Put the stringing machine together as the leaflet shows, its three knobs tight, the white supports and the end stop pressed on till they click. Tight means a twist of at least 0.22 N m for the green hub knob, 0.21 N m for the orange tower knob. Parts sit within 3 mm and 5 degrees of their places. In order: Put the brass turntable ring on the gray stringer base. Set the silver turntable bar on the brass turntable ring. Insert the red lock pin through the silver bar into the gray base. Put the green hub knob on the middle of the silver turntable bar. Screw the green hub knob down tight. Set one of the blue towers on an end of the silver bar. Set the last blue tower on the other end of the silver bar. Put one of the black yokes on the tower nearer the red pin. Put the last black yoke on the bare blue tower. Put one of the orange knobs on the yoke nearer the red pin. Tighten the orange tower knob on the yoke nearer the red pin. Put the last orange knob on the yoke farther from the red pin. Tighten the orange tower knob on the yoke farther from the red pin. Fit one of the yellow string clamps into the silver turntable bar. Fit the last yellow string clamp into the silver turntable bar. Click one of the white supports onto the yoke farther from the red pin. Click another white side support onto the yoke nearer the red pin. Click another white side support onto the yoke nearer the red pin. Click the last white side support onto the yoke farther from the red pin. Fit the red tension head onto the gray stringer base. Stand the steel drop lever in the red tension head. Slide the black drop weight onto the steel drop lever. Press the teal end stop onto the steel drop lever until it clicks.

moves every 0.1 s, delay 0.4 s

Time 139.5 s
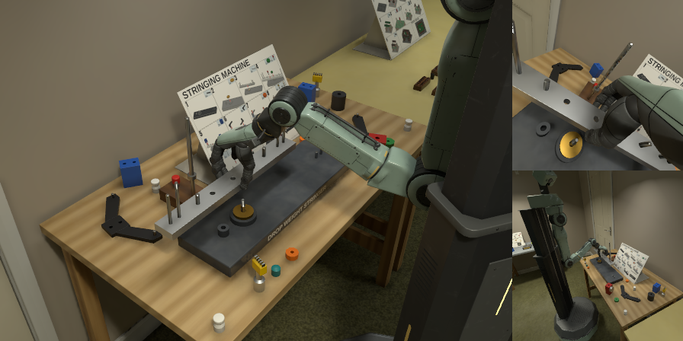C536 R486694501492599493422498562049t519520649i530588650m508588650r487552567e593667460

R508497489
R508497488
R509497489
R508495490
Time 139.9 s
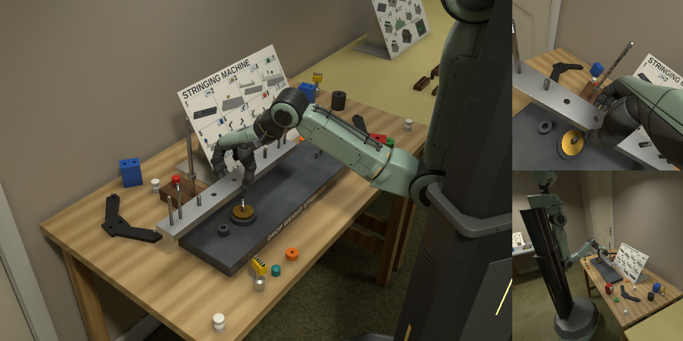C536 R487695500492599494422498562049t519520649i530588650m508588650r487552567e595667460

R506495491
R505495493
R503495496500499500500
R502495498
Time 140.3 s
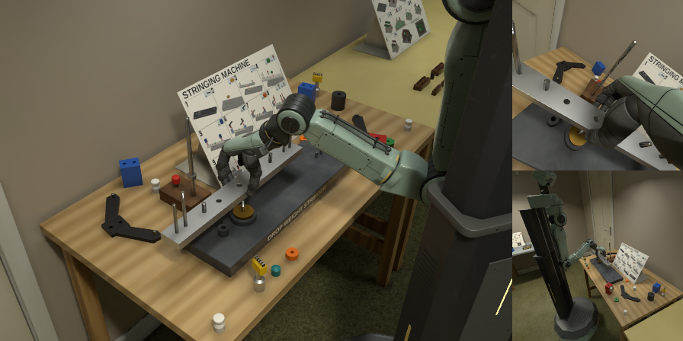C536 R490696495492600494422497562049t519520649i530588650m508588650r487552567e599666458

hold
hold
hold
hold
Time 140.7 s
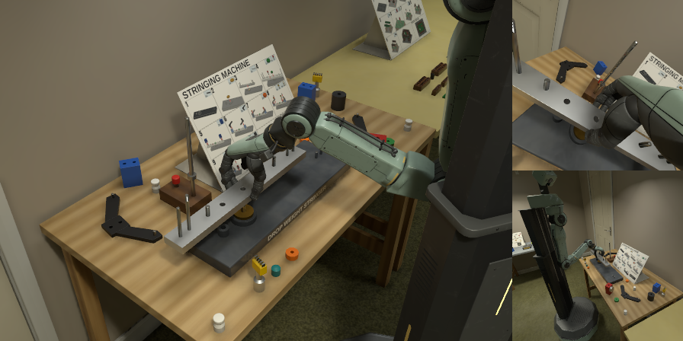C536 R492696492492599494421497562049t519520649i530588650m508588650r487552567e602666458

hold
R501496500
hold
hold
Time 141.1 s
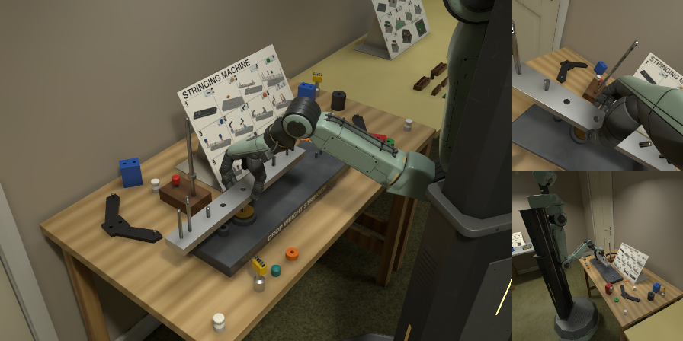C536 R492696492492600494421497562049t519520649i530588650m508588650r487552567e602666458

hold
hold
R501497500
R501498499
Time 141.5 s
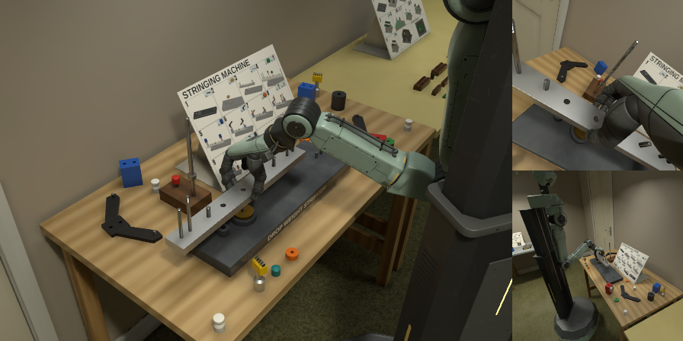C536 R492696492492600494421498562049t519520649i530588650m508588650r487552567e603666458

R501498499500501500500
R500498500
R501498500
R501498500
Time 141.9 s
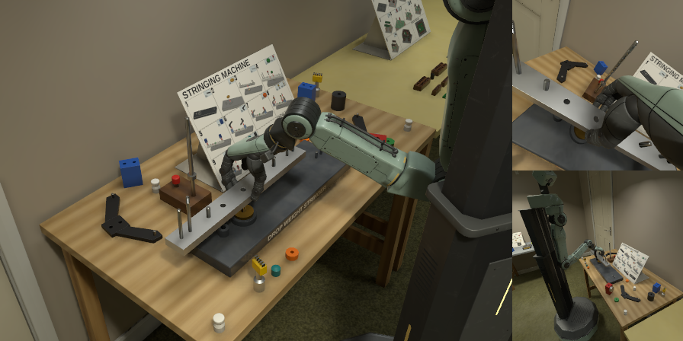C536 R492696492492599494421497562049t519520649i530588650m508588650r487552567e603666458

R501499500
R501499500
R501498500
R500497500
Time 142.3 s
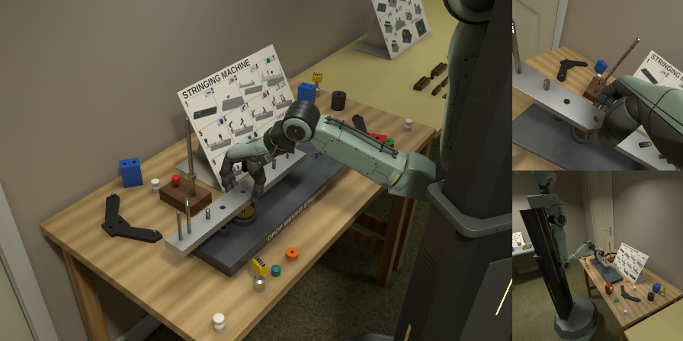C536 R492698492492600494422497562049t519520649i530588650m508588650r487552567e603666458

R501498500
R501498500
R501498500
R501498500
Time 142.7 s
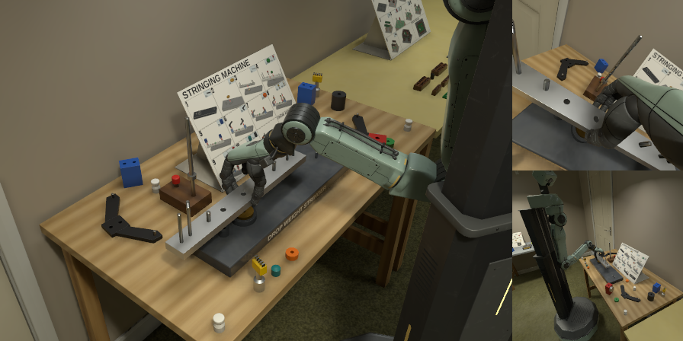C536 R492700492492600494422498562049t519520649i530588650m508588650r487552567e603666458

R501498499
R501498499
R500498500
R500499500
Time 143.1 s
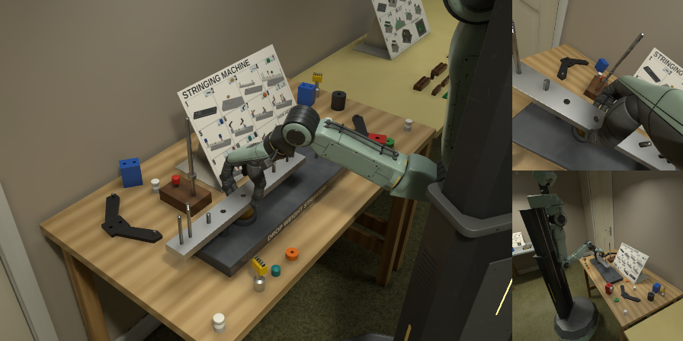C536 R492701492492600494422497562049t519520649i530588650m508588650r487552567e604666458

R500498500
R501498500
R501499500
R501495500
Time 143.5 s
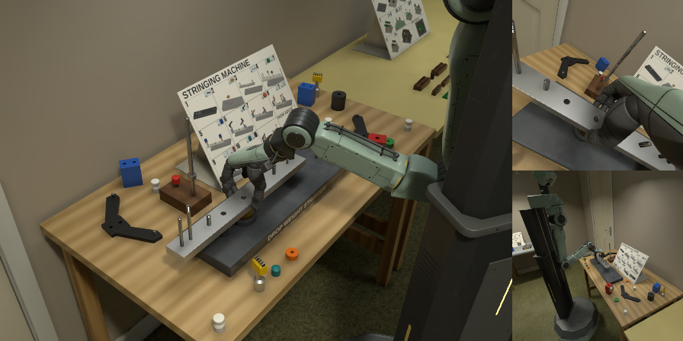C536 R492702492492600494422498562049t519520649i530588650m508588650r487552567e604666458

hold
hold
hold
hold
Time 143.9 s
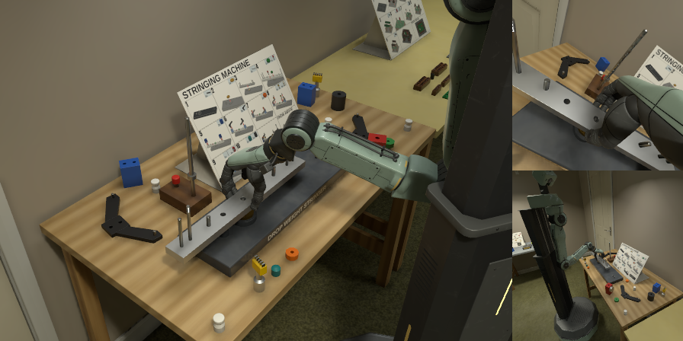C536 R492704492492599494422497562049t519520649i530588650m508588650r487552567e604666457

hold
hold
hold
hold
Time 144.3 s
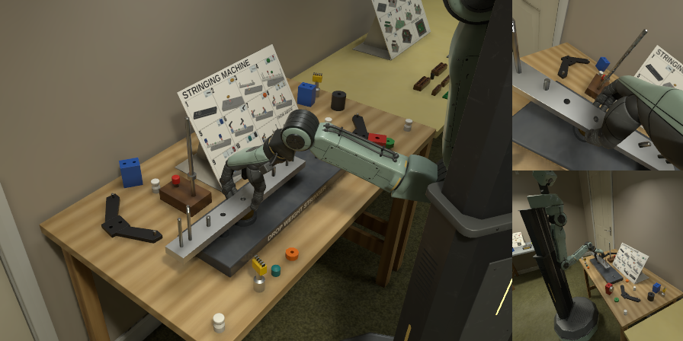C536 R492703492492599494422497562049t519520649i530588650m508588650r487552567e604666457

hold
hold
hold
hold
